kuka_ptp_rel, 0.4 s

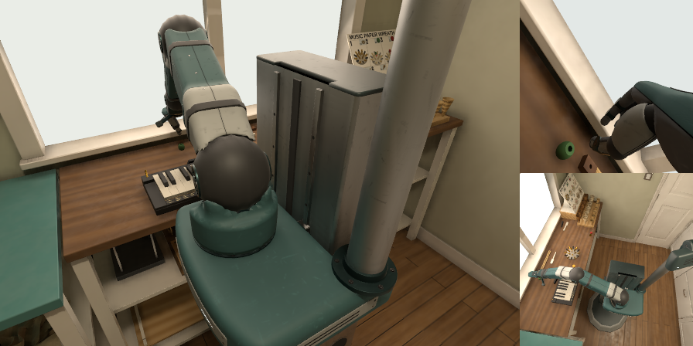R joints 99 60 73 -4 -20, -51 -753 84, -25 -25 -94, 13 -97 22, 12, tips 15 28 124, 15 66 125, 6 44 74. Torso joints 648. Base. Camera 215 353 574, -42 -73 -54, -87 50 0

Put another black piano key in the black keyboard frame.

PTP_REL {A1 0.16, A2 0.07, A3 -0.13, A4 0.05, A5 -0.06}
GRIP(12.2)
SET_base({forward -16.2, left -0.1, turn_left 0.02})
